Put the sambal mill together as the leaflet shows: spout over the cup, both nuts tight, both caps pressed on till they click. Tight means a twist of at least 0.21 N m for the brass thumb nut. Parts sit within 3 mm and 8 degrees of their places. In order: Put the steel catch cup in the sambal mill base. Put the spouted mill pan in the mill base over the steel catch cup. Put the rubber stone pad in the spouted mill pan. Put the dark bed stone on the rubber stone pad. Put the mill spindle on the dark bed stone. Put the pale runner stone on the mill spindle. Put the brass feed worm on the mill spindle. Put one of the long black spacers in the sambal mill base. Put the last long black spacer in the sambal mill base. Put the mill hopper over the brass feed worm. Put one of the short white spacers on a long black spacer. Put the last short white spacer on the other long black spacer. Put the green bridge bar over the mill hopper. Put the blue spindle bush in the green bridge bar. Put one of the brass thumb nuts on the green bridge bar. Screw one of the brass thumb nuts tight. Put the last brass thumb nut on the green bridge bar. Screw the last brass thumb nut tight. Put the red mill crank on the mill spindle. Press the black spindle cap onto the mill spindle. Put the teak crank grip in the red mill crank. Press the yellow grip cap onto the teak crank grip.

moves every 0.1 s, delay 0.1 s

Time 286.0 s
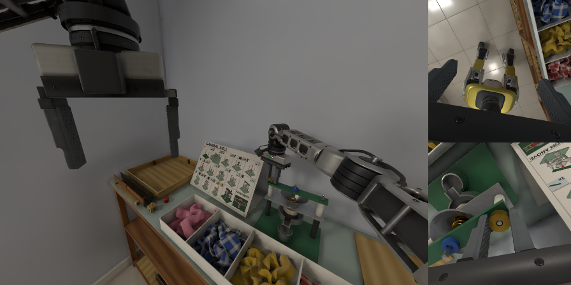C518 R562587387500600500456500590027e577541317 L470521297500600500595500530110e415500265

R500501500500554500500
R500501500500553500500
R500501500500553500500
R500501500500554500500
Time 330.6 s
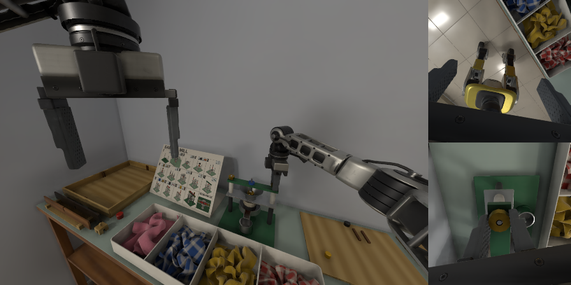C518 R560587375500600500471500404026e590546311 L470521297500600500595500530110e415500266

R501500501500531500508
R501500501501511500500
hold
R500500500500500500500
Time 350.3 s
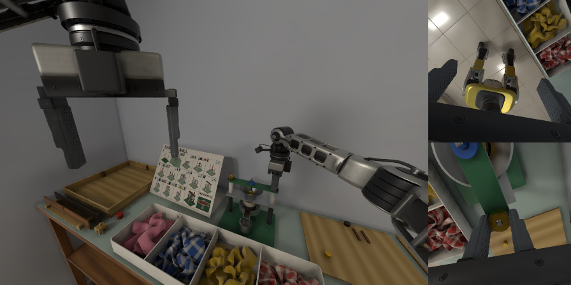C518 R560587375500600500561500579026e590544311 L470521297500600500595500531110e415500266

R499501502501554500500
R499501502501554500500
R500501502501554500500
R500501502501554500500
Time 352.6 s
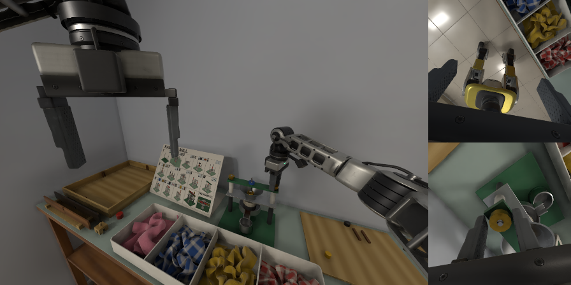C518 R560587375500600501429500429035e590547311 L470521297500600500595500530110e415500265

R500500500500456500500
R500500500500449500500
R500500500500449500500
R500500500500449500500
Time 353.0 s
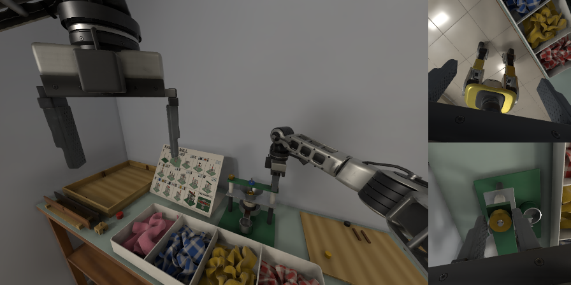C518 R560587375500600500475500403035e590546311 L470521297500600500595500531110e415500265

R500500500500449500500
R500500500501449500500e502494500
R500500500501449500500
R501500500500449500500
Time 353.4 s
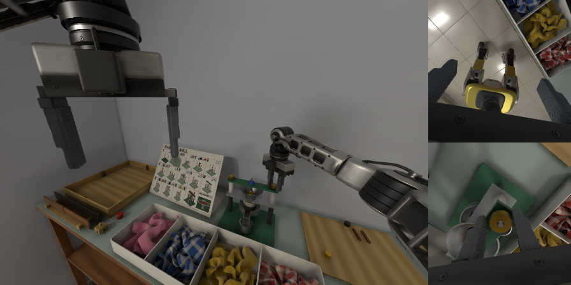C518 R560588375499600500550500413035e590545311 L470521297500600500595500530110e415500265

R500500500500449500500
R500500500500449500500
R500500500501449500500
R500499500501449500500
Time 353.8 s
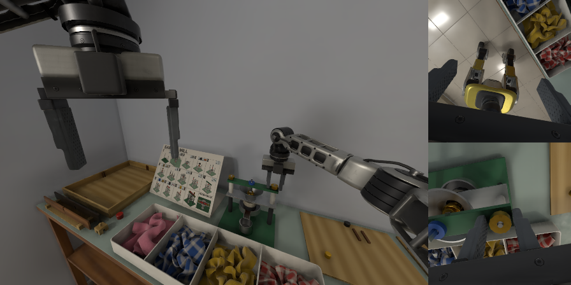C518 R560588375499600500597501474035e590545311 L470521297500600500595500531110e415500265

R500499500500449499500
R500500500500449499500
R500501500500448500500
R500500500500448500500
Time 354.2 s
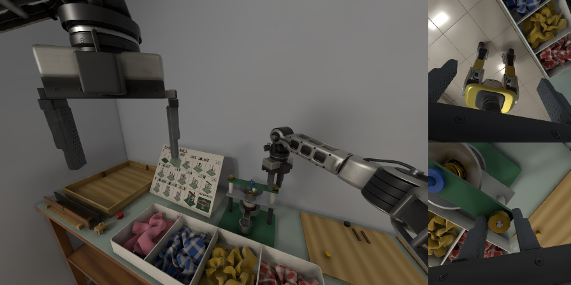C518 R560588375500600500587500550035e590544311 L470521297500600500595500531110e415500265

R500500501500449500500
R500500500500449500500
R500500500500449500500
R500500500500449500500
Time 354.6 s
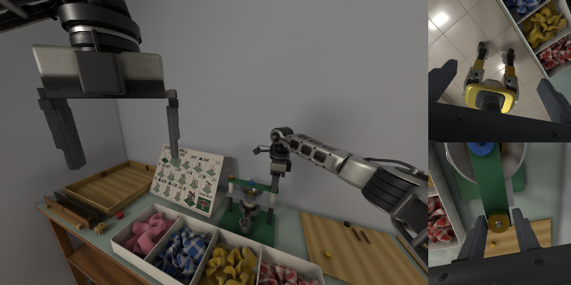C518 R560588375500600500526500597035e591544311 L470521297500600500595500531110e415500265

R500500500500449500500
R500500500500449500500
R500500500500449500500
R500500500500449500500
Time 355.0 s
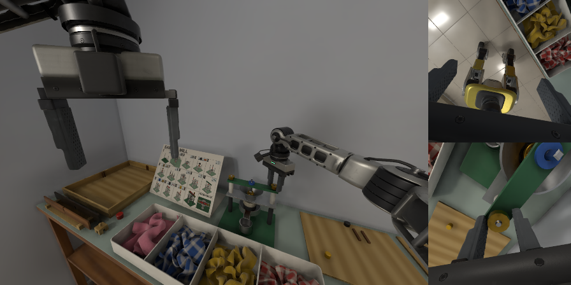C518 R560588375500600500450500587035e591543311 L470521297500600500595500531110e415500265

R500500500500449500500
R500500500500449500500
R500500500500452500500
R500500500500470500500
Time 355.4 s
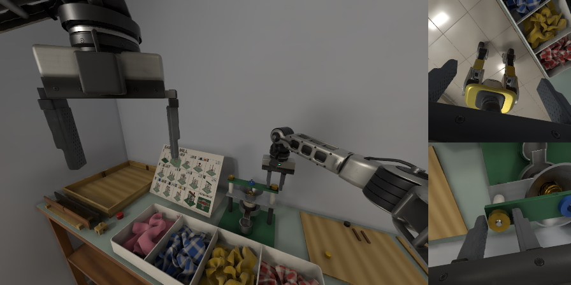C518 R560588375500600500403500526035e591543311 L470521297500600500595500530110e415500265

hold
hold
R500500500500500499465
hold
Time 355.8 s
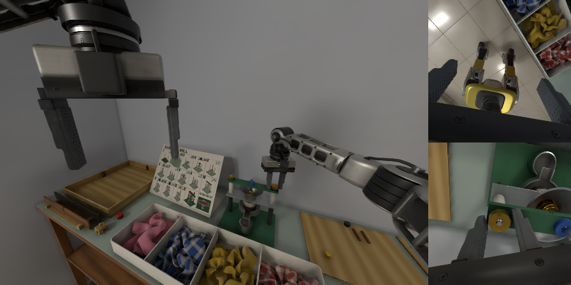C518 R560588376500600500400500500035e591543311 L470521297500600500595500530110e415500265

R500500499500500500500
hold
hold
hold
R500500500500508500500
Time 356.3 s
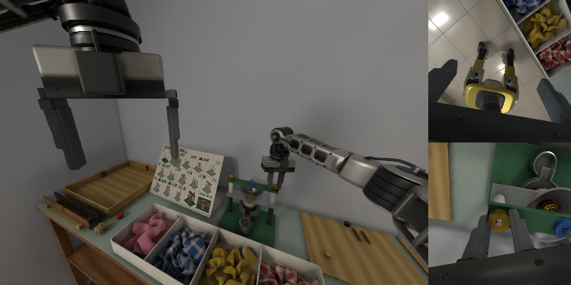C518 R560588375500600500400500500027e591543311 L470521297500600500595500531110e415500265

R500501500500518500500
R500501500500533500500
R500501500500546500500
R500501500500551500500
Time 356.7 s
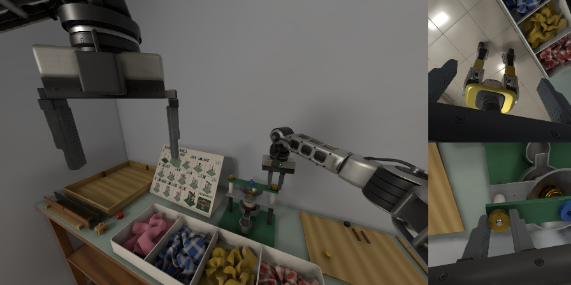C518 R560588376500600500407500537027e591543311 L470521297500600500595500531110e415500266

R499500500500552500500
R499500500500552500500
R499500500500552500500
R499500501500552500500
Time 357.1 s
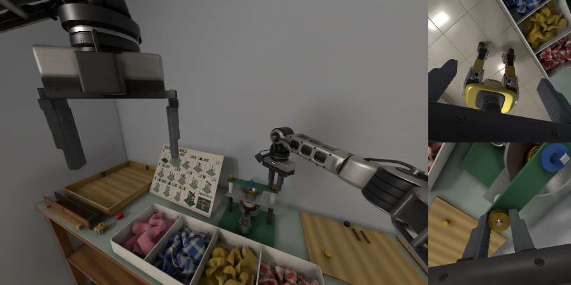C518 R560588375500600500461500592027e590544311 L470521297500600500595500531110e415500266

R499500501500552500500e500497500
R499500501500552500500
R499500502500552501500
R499500502500553501500
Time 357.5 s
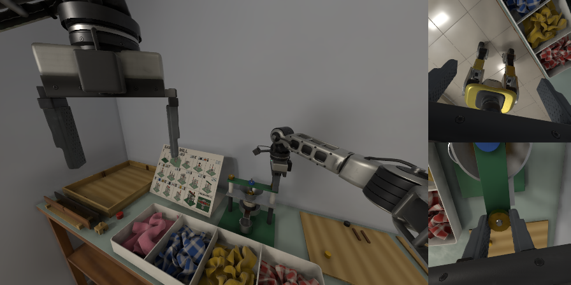C518 R560587375500600500538500592027e591543311 L470521297500600500595500531110e415500266

R499500502500553500500
R499500502501553500500
R500500501501550500500
R501500500500531501500
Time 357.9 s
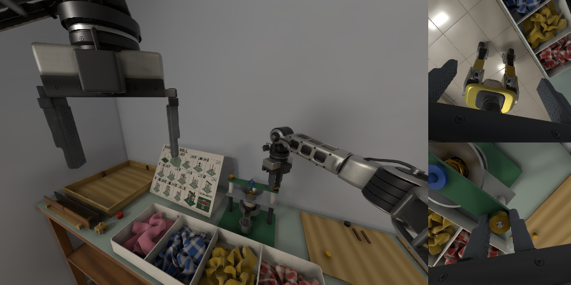C518 R560587375500600501593500538026e591544311 L470521297500600500595500530110e415500265

R500500500
R500500500500504500500
hold
hold
